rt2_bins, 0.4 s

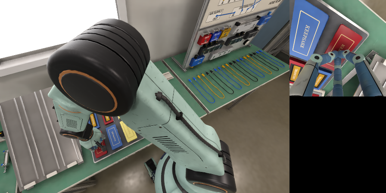R 280 330 863, 0 2 -100, 3 100 2, 0, tips 0 -6 146, 6 4 146, -6 4 146. Base. Head -28 56. Camera 36 177 1515, 49 -26 -83, -47 -88 0

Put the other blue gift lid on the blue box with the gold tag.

0 135 93 140 128 128 124 240 128 110 134 147 139 137 109 138 137 128 128 128 128 128
